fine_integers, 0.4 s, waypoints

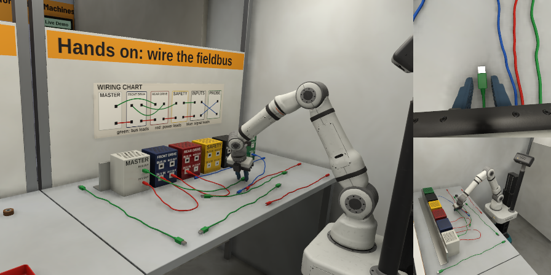R 576 -80 15, 6 -47 -88, -99 -12 0, 30. Base. Camera -142 1169 510, 59 -78 -21, -79 -61 6
57639,-8048,1529,20756,-18341,5207,2972,0,0,0

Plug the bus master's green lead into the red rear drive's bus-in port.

57648,-8048,1506,20771,-18342,5194,0,-1,0,0
